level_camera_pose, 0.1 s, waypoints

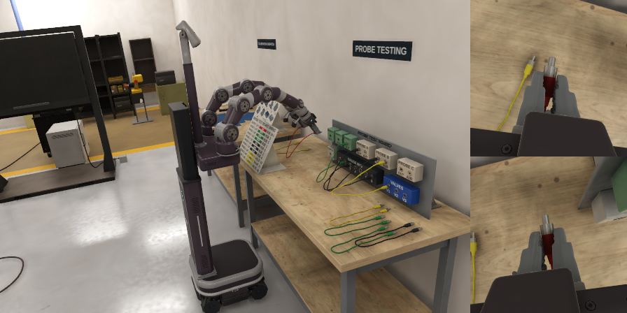R 441 668 2062, 54 83 14, 26 0 -97, 13. L 391 666 2219, 51 84 20, 36 0 -93, 13. Base. Camera 867, -4 35 93, 99 10 0
R610667765554583514526500403013 L598667805551584520536500407013 B500500500

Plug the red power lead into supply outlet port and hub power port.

R609648764554584512523500403000 L594648807550584520537500407000 B500501500
